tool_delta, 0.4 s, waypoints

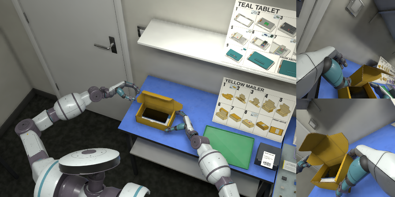R 41 1646 1085, -88 34 34, 36 0 93, 119, tips 21 -8 154, 31 139 149, 6 134 154. L -176 1559 1242, 87 34 -34, -36 0 -93, 44, tips 21 -27 153, 29 -91 155, 6 -91 154. Base. Camera 2487, -5 79 61, 100 6 0

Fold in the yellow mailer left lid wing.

R499500500501500500490t498530504i500486505m499484502 L502498504500500500502t500503501i500500500 B500500500
